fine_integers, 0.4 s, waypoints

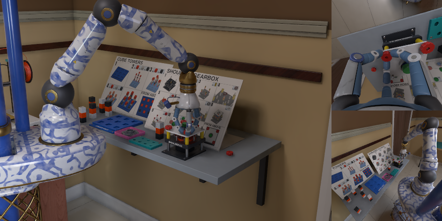R 490 -165 109, 0 0 -100, 35 94 0, 21, tips 0 -19 146, 16 9 146, -16 9 146. Base. Camera -137 -1352 583, 40 87 -28, 91 -41 0
48956,-16462,10894,-5613,-30907,56,2064,0,-1850,14553,1571,874,14558,-1605,916,14579,0,0,0

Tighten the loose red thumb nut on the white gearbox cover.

48982,-16490,10978,-18363,-25535,76,583,0,-798,14061,38,138,13771,-181,-34,13782,-3,0,0
